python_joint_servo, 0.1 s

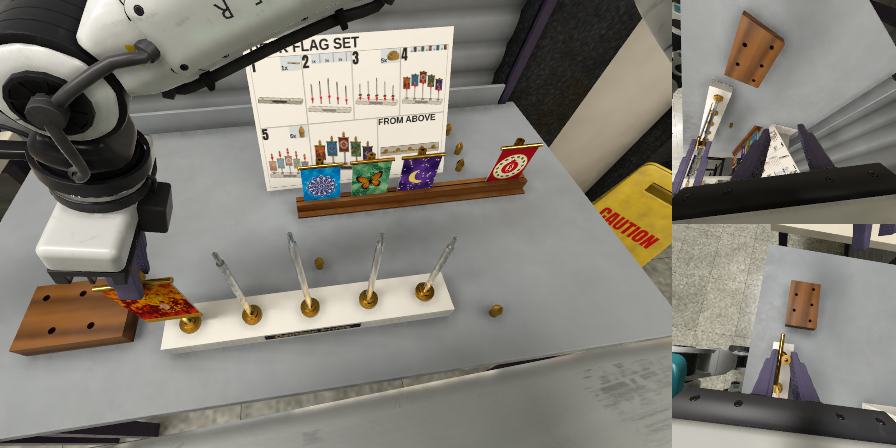R joints 115 -7 -106 92 -66 52 5, 337 194 215, 1 34 -94, 100 -3 0, 22. L joints 84 93 -78 97 123 -68 -51, 461 411 263, 42 -53 -74, 78 62 0, 51. Torso joints 353. Base. Head -10 55. Camera 141 -12 551, 56 -10 -82, -17 -99 0
right.servo_j([2.016, -0.130, -1.844, 1.613, -1.146, 0.904, 0.083])
right.gripper.move(0.022)
left.servo_j([1.468, 1.617, -1.356, 1.698, 2.147, -1.188, -0.895])
left.gripper.move(0.051)
torso.move(0.353)
base.move(0.000, 0.000, 0.000)
head.move(-0.172, 0.960)

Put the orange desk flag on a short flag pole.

right.servo_j([2.010, -0.132, -1.851, 1.615, -1.153, 0.896, 0.087])
right.gripper.move(0.000)
